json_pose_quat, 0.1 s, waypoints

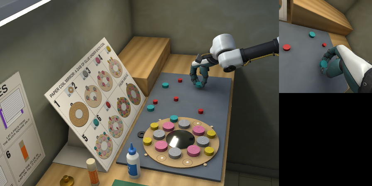R 343 -619 37, 0 0 -100, 60 -80 0, 21, tips 15 28 124, 23 65 125, 6 64 125, -10 42 57, -22 42 52. Base. Camera 465 486 684, 10 -84 -53, -99 -8 -7
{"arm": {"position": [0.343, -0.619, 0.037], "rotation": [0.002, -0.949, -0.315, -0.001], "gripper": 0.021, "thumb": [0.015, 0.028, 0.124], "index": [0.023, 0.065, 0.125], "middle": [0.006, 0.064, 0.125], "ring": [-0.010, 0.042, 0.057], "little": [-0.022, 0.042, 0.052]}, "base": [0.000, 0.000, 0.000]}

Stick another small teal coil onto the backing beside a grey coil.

{"arm": {"position": [0.344, -0.610, 0.047], "rotation": [0.000, -0.947, -0.321, 0.002], "gripper": 0.007, "thumb": [0.016, 0.039, 0.122], "index": [0.022, 0.059, 0.124], "middle": [0.006, 0.059, 0.123], "little": [-0.021, 0.041, 0.052]}, "base": [0.000, 0.001, 0.001]}
